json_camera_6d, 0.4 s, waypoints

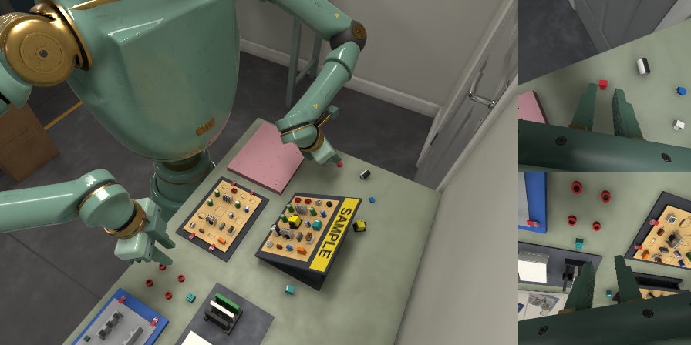R -188 163 712, 33 59 74, 1 -78 62, 26. L 207 -47 966, 60 27 76, 38 73 -56, 21. Base. Camera 1585, 1 -62 -79
{"right": {"position": [-0.188, 0.163, 0.712], "rotation": [-0.944, 0.201, 0.263, 0.006, -0.783, 0.621], "gripper": 0.026}, "left": {"position": [0.207, -0.047, 0.966], "rotation": [0.706, -0.626, -0.332, 0.383, 0.732, -0.563], "gripper": 0.021}, "base": [0.000, 0.000, 0.000]}

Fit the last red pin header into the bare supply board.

{"right": {"position": [-0.188, 0.163, 0.712], "rotation": [-0.944, 0.201, 0.263, 0.006, -0.784, 0.621], "gripper": 0.026}, "left": {"position": [0.222, -0.035, 0.992], "rotation": [0.672, -0.661, -0.335, 0.426, 0.714, -0.556], "gripper": 0.021}, "base": [0.000, 0.000, 0.000]}
